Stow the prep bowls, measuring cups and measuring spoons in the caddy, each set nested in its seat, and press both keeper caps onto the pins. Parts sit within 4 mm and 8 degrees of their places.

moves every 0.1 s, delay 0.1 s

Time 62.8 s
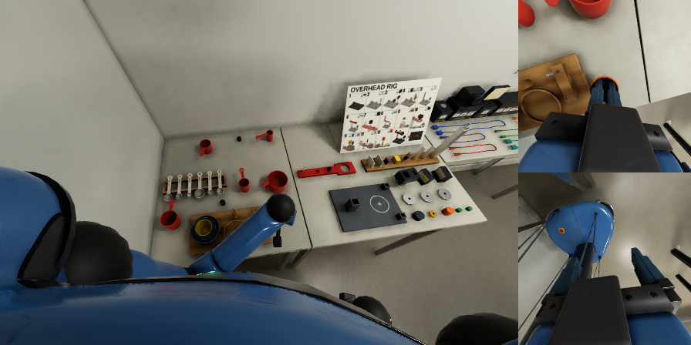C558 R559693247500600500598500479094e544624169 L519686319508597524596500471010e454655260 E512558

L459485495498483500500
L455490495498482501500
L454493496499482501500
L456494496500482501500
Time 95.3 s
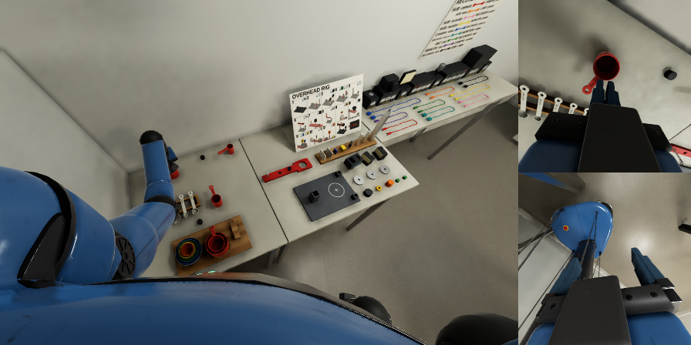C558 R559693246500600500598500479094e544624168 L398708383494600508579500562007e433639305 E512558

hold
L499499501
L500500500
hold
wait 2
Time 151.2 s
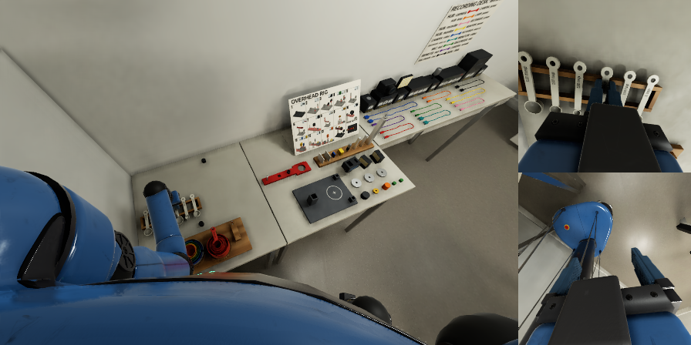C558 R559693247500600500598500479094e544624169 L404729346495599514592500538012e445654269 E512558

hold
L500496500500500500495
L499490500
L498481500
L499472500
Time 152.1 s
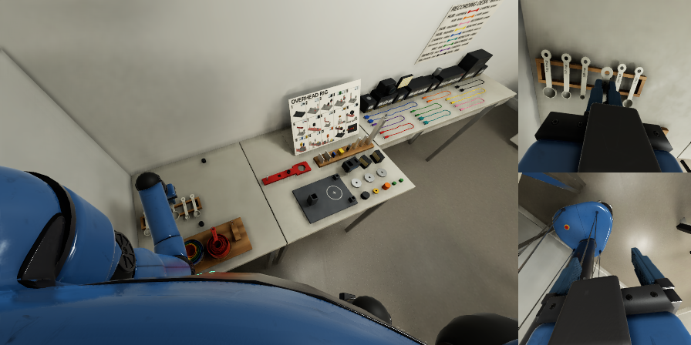C558 R559693247500600500598500479094e544624169 L406711345494599514592500538012e447654267 E512558

L533472487
L540484483
L545493482
L548497481
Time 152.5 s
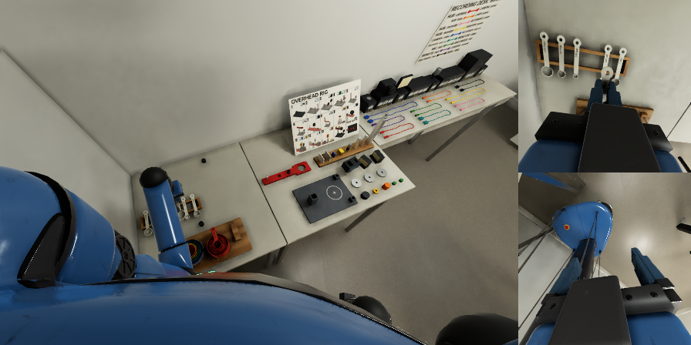C558 R559693247500600500598500479094e544624169 L419698340494599514592500538012e451655258 E512558

L549499481
L548501481
L547501481
L547500480
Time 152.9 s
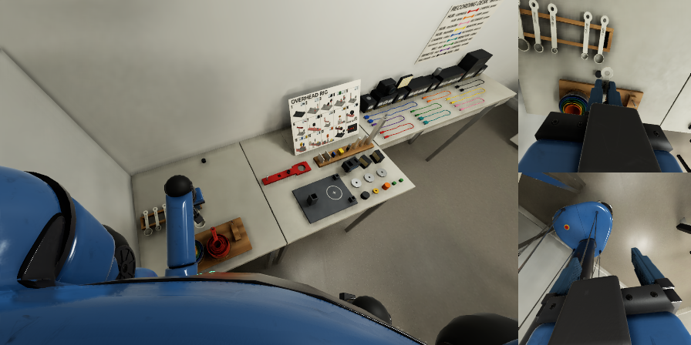C558 R559693247500600500598500479094e544624169 L440697332494599514592500538012e453654246 E512558

L547500480500499499500
L546502482
L545508484
L542515486
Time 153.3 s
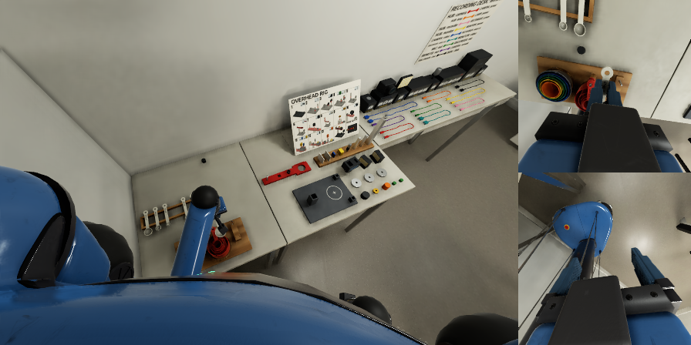C558 R559693247500600500598500479094e544624169 L461697324493599514592500539012e447653239 E512558

L531522490
L518526494
L509521497
L503513499
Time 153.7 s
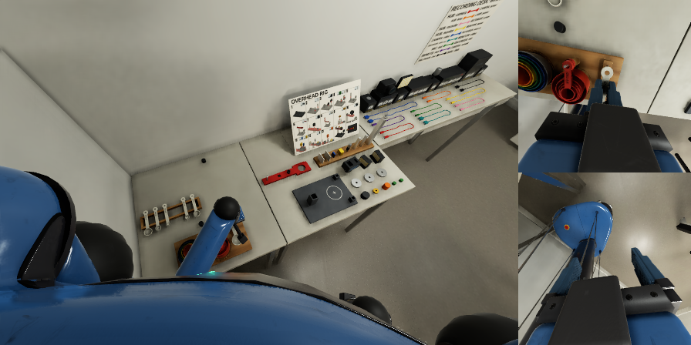C558 R559693247500600500598500479094e544624169 L474706319494599514592500539012e442652239 E512558

L501506500
L500502500
hold
hold
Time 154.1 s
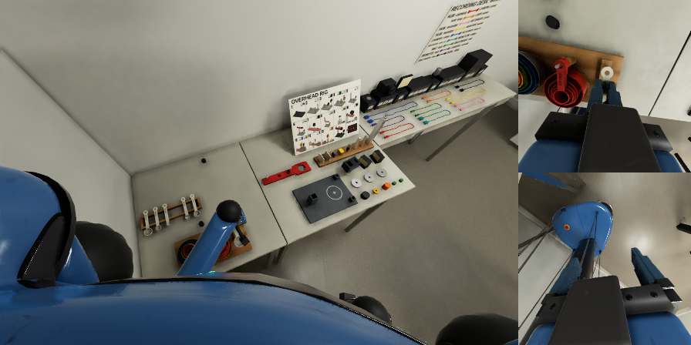C558 R559693247500600500598500479094e544624169 L475710319494599514592500539012e442652240 E512558

hold
L500505500
L500510500
L501512500
L501512499
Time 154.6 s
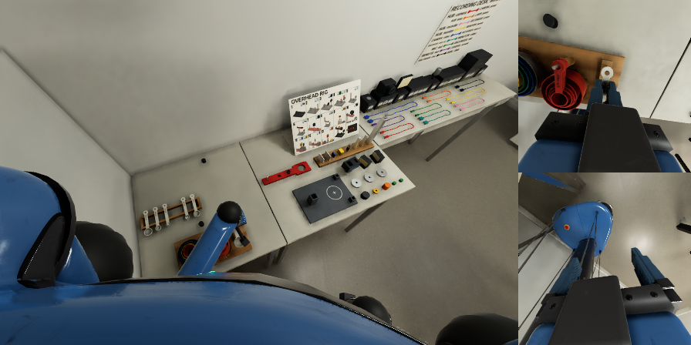C558 R559693247500600500598500479094e544624169 L475713319494599514592500539012e442652240 E512558

L500511499
L500508500
L500504499
L500501499
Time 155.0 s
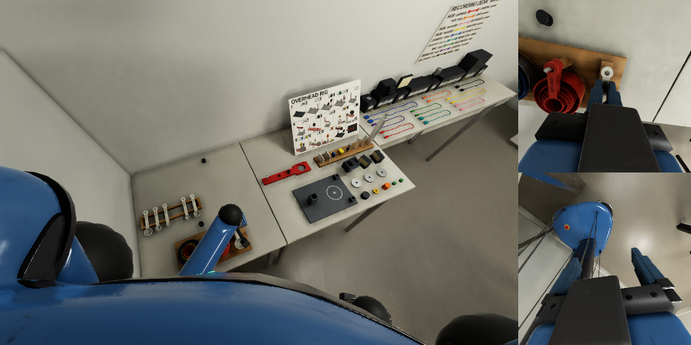C558 R559693247500600500598500479094e544624169 L476717319494599514592500539012e442652240 E512558

hold
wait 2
L500504500
L501509500
L501512500
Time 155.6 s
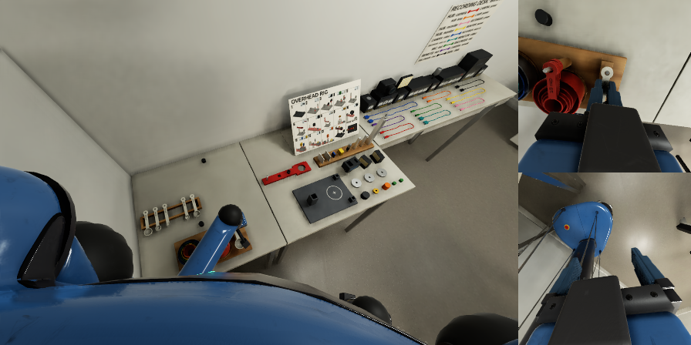C558 R559693247500600500598500479094e544624169 L475718318494599514592500539012e442652240 E512558

L500512500
L500509500
L500506500500500500514
L500503500500500500509
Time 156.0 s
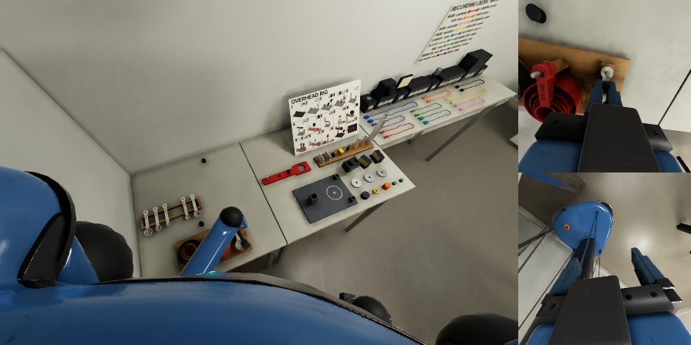C558 R559693247500600500598500479094e544624169 L476723319494599514592500539012e442653240 E512558

hold
hold
hold
hold
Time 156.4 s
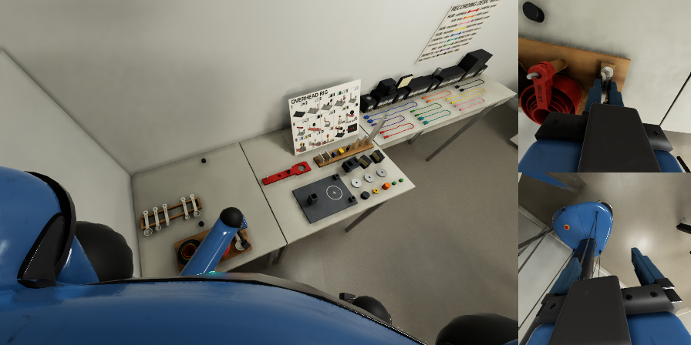C558 R559693247500600500598500479094e544624169 L475724319494599514592500539021e442653241 E512558

hold
hold
L500493500
L499486501500500500509
L495477505
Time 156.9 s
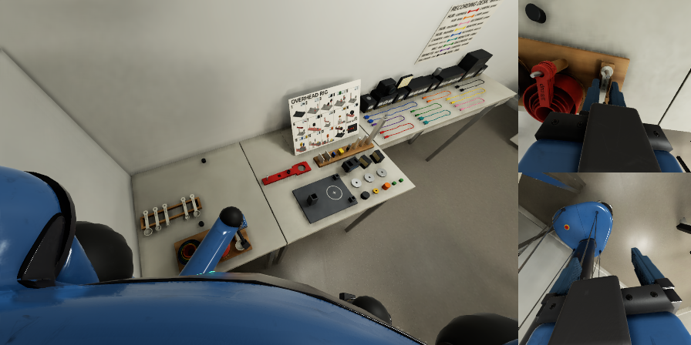C558 R559693247500600500598500479094e544624169 L475722319494599514592500539021e442653240 E512558

L489471510
L478474518501500501500
L466482524
L457490526501500501500
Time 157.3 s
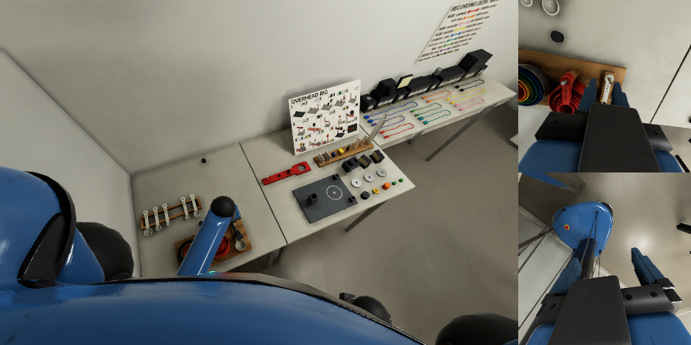C558 R559693247500600500598500479094e544624169 L468711325494599515592499539030e445653240 E512558

L453496524502500501500
L451499519502500501500
L449500515502500502500
L446500511502500502500
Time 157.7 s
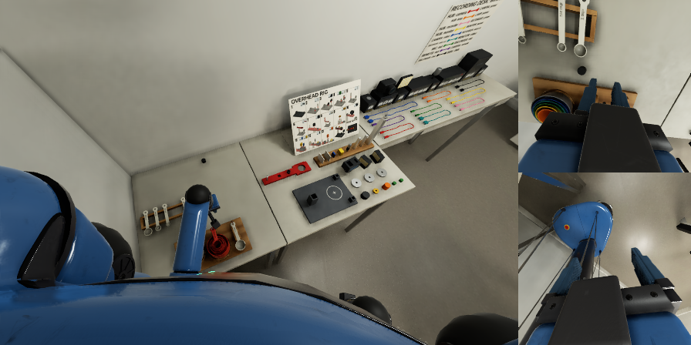C558 R559693247500600500598500479094e544624169 L447709334494598517592499539030e451654243 E512558

L444501506
L444500502502500502500
L446500498
L446500495
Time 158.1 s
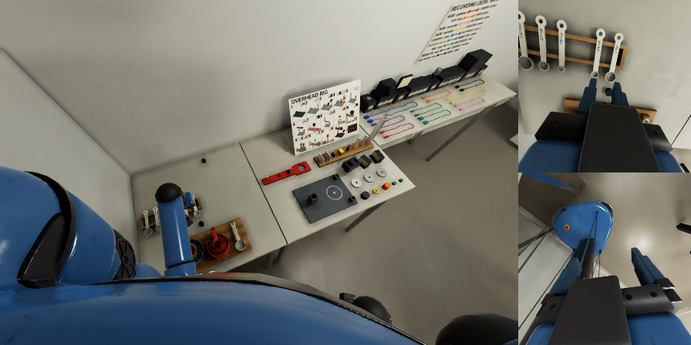C558 R559693247500600500598500479094e544624169 L423709336493598520592499538030e454654249 E512558

L446500493501499501500
L447501488502499502500
L449500485502500502500
L451502482
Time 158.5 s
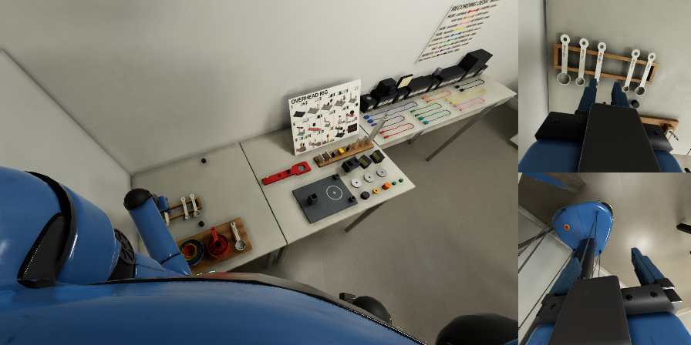C558 R559693247500600500598500479094e544624169 L399709332492597522592499539030e454655255 E512558

L455505480501500501500
L464510481
L474513484
L485513490
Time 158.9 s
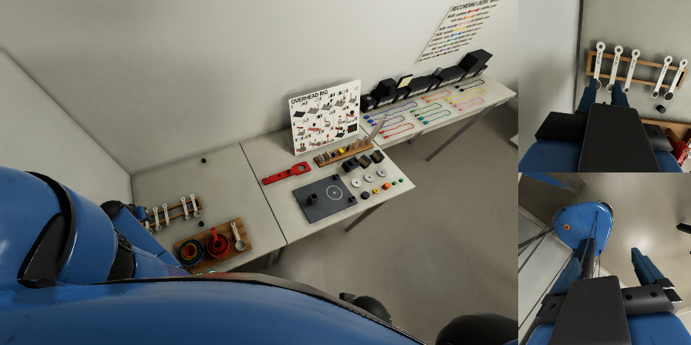C558 R559693247500600500598500479094e544624169 L381712323491597524592499539030e450655259 E512558

L495511495500500501500
L499506498
L501502499
hold
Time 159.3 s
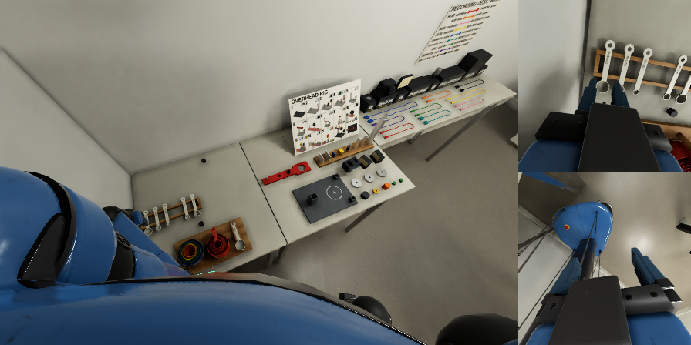C558 R559693247500600500598500479094e544624169 L379716321491597524592500538030e449655260 E512558

hold
hold
L499500501501500501500
L498501503503499503500
L496502507505499505500
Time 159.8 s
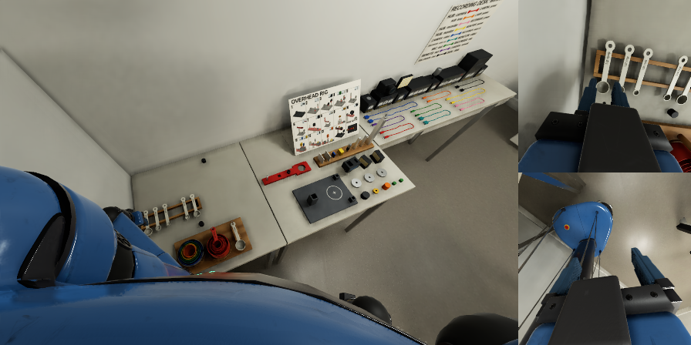C558 R559693247500600500598500479094e544624169 L379716322489596525592500539030e449655260 E512558

L494504511506500507500
L492509517505500505500
L491515522
L492517520497500497500
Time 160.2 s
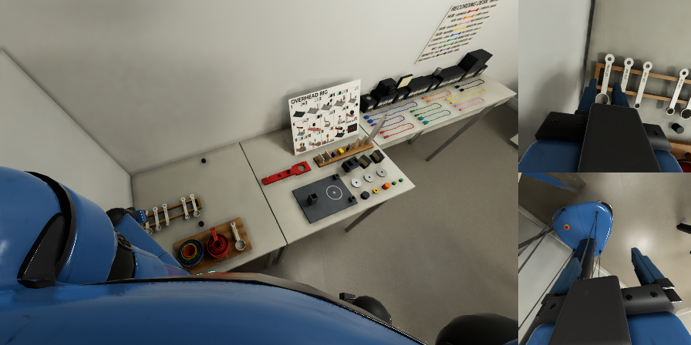C558 R559693247500600500598500479094e544624169 L375719328482593532592504540030e449655260 E512558

L495516513494500494500
L497513507494500494500
L500511503496500496500
L501508500498500498500
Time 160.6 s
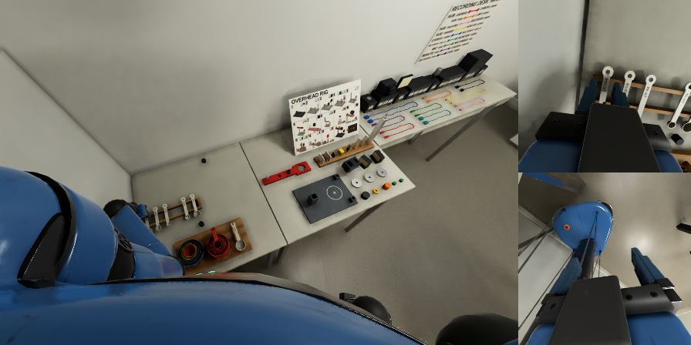C558 R559693246500600500598500479094e544624168 L374726333489596524592501539030e441654267 E512558

L502506499
hold
L500501500
L499501500500500500492
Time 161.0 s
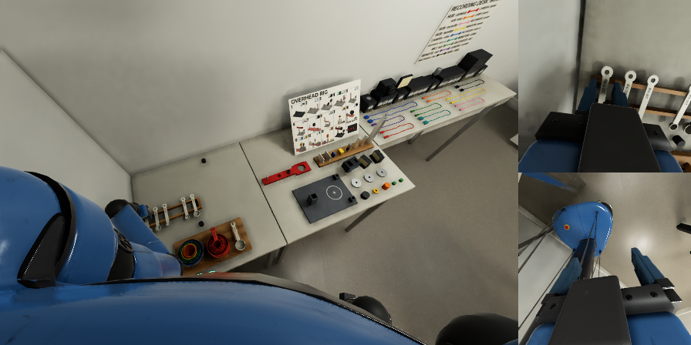C558 R559693247500600500598500479094e544624169 L374728333490597523592500539030e439653269 E512558

hold
L500499500
hold
hold
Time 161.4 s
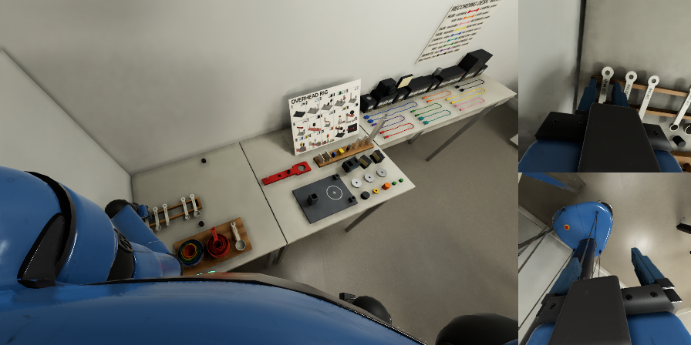C558 R559693247500600500598500479094e544624169 L374728333490597523592500539028e439653269 E512558

L500500500500500500492
hold
L500500500500500500494
hold
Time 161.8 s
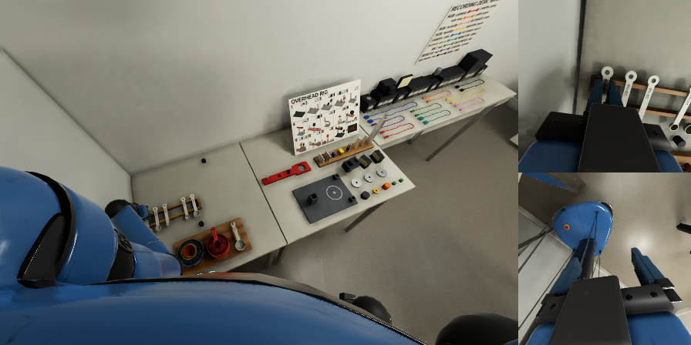C558 R559693247500600500598500479094e544624169 L374728333490597523592500539013e439653269 E512558

hold
hold
L500500500500500500495
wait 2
L500495500
L500489499
L501480500
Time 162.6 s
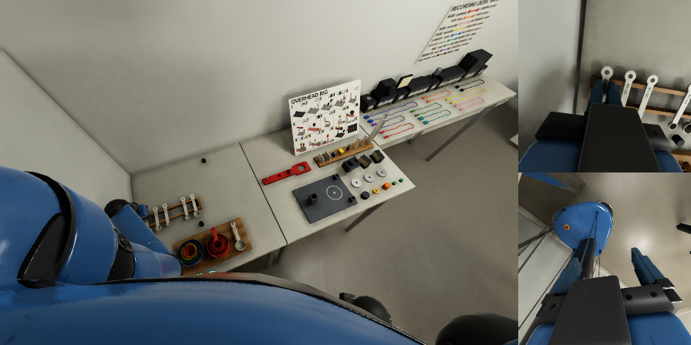C558 R559693247500600500598500479094e544624169 L374727333490597523592500539012e439653268 E512558

L503472501
L507462502
L513456504
L522458509
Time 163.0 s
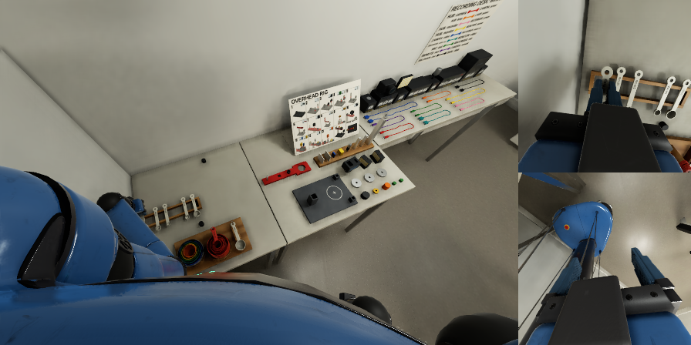C558 R559693247500600500598500479094e544624169 L376713334490597524592500539012e442654267 E512558

L531465513
L540478517
L548490518
L554496514
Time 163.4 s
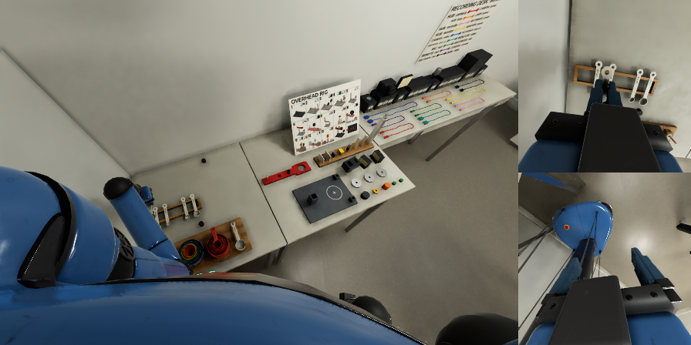C558 R559693247500600500598500479094e544624169 L391700340489597523592501539012e446654265 E512558

L556497509
L556499505
L555500502
L554501499
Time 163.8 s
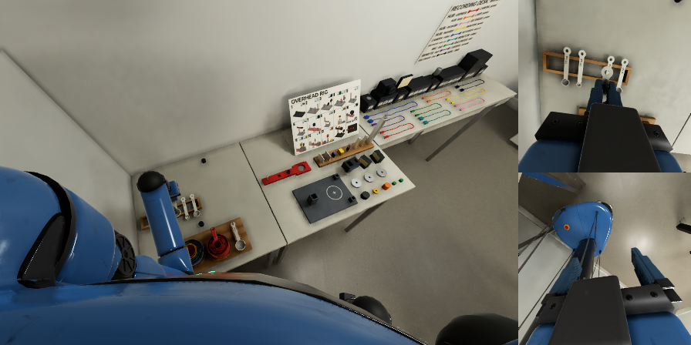C558 R559693247500600500598500479094e544624169 L416699343489597523592501539012e451655258 E512558

L553501496
L553501492
L554501488
L554501483
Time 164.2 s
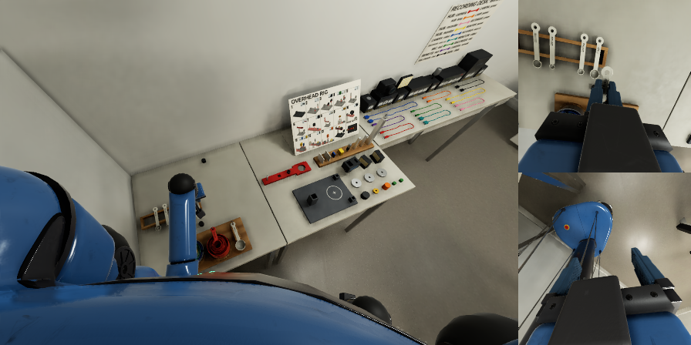C558 R559693247500600500598500479094e544624169 L439699341489597523592501540012e453654250 E512558

L553500479
L551501474
L547503470
L540507468
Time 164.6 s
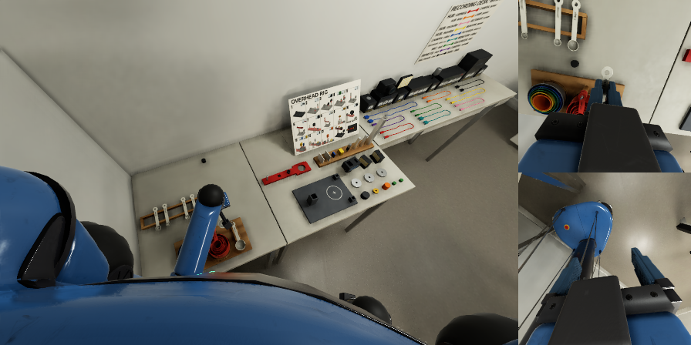C558 R559693247500600500598500479094e544624169 L462699331489597524592501539012e448653242 E512558

L534512468
L524520476
L514525484
L506522492
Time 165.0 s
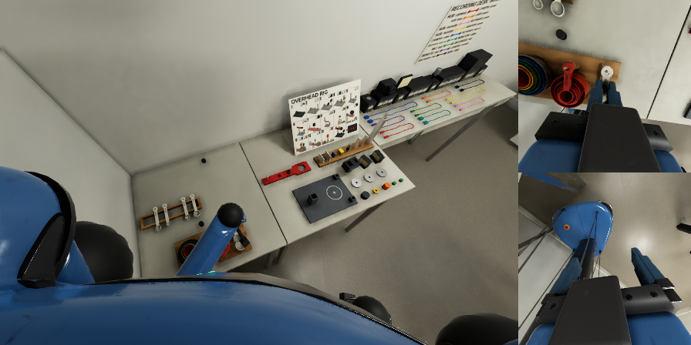C558 R559693247500600500598500479094e544624169 L475705319489597524592500539012e439652238 E512558

L501515498
L500507500
hold
hold
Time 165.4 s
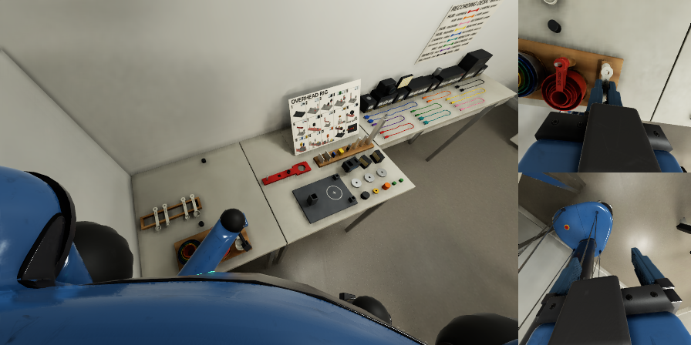C558 R559693247500600500598500479094e544624169 L476711318490597523592500539012e438651237 E512558

hold
L500500500
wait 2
L500504501
L500508501
L500510502
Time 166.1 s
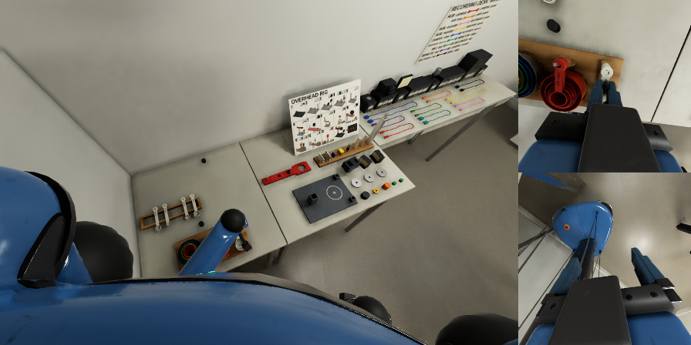C558 R559693247500600500598500479094e544624169 L476712318490597523592500539012e438651237 E512558

L500511501
L500509501
L500507500
hold
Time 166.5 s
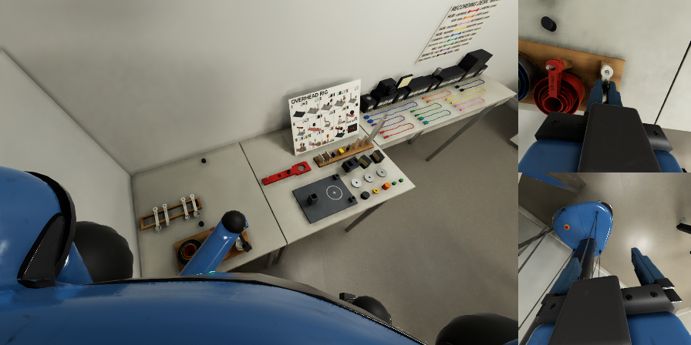C558 R559693247500600500598500479094e544624169 L476717319490597523592500539012e439652238 E512558

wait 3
L500500500
hold
hold
L500503500
L500507500
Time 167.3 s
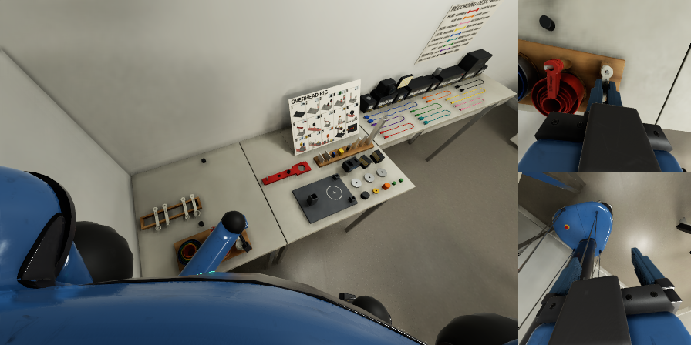C558 R559693247500600500598500479094e544624169 L476717319490597523592500539012e439652238 E512558

L500509500
L500510500
L500508500
L500505501500500500515
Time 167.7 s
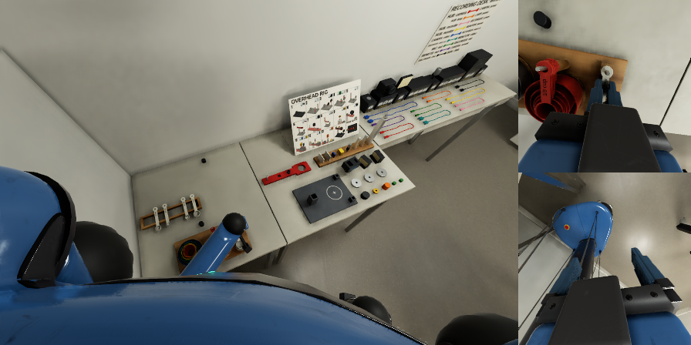C558 R559693247500600500598500479094e544624169 L475722319490597523592500539012e439652238 E512558

L500502501500500500509
L500500500
hold
hold
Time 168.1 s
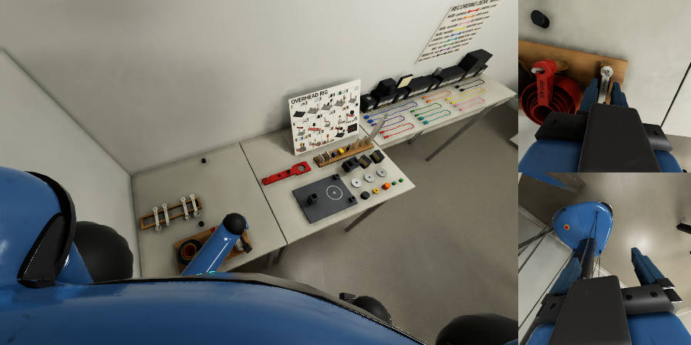C558 R559693247500600500598500479094e544624169 L476722319490597523592500539027e439652239 E512558

hold
hold
hold
L499494500
L498488500500500500509
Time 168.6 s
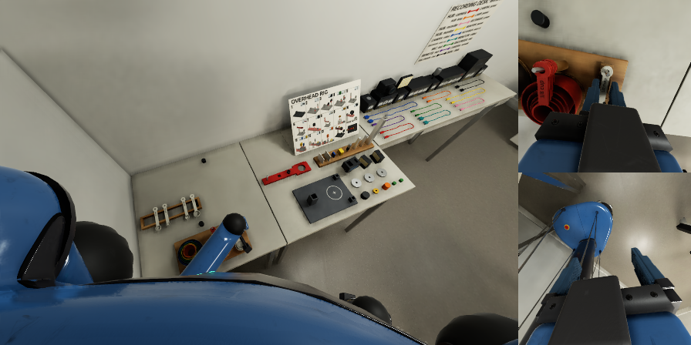C558 R559693247500600500598500479094e544624169 L475722319490597523592500539021e439652239 E512558

L494481503
L487475507
L474477513
L462484519
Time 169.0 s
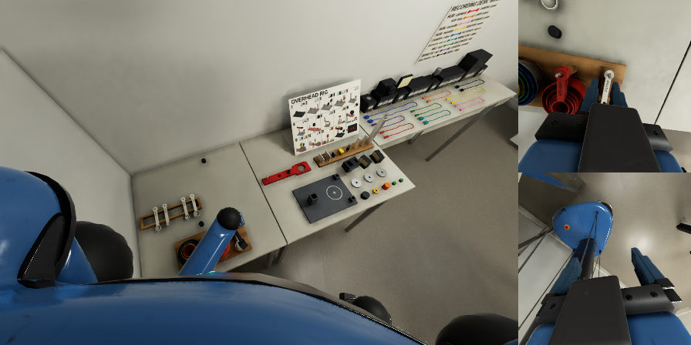C558 R559693247500600500598500479094e544624169 L471713321490597523592500539030e440652237 E512558

L457490522
L457494523
L456497524
L455499524
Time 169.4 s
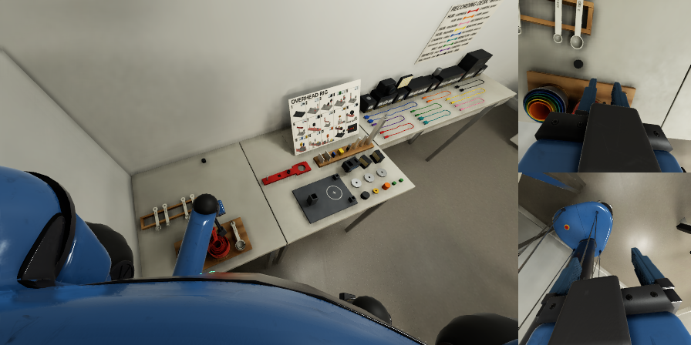C558 R559693247500600500598500479094e544624169 L452709331491597523592499539030e448652237 E512558

L457502524501500501500
L460507523
L467511518
L476513512
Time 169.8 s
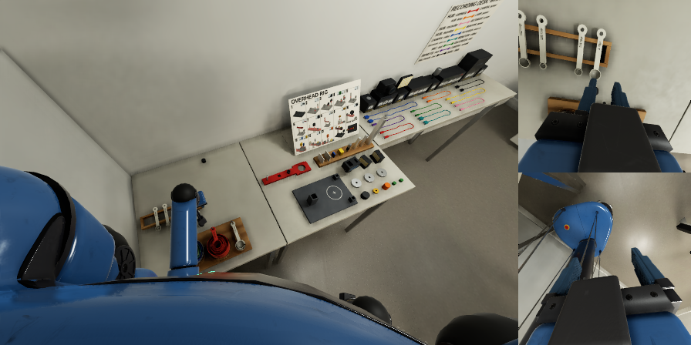C558 R559693247500600500598500479094e544624169 L434711340491597524592499539030e453654246 E512558

L486513506
L494510502
L498505500
hold
